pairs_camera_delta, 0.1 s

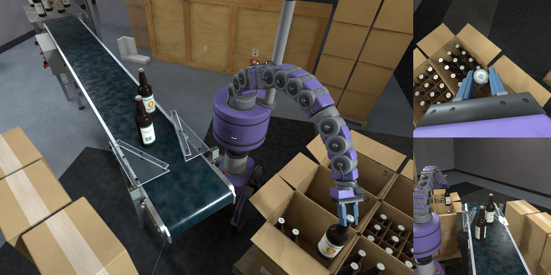R 512 303 925, 9 99 4, -99 10 -12, 32. Base. Camera 1875, 0 -73 -69

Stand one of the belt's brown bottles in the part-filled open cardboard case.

position x=-2 y=+37 z=+35 rotation rx=-0.4 ry=+0.1 rz=-0.2 grip=-32 | base forward=+0 left=+0 turn_left=+0.0
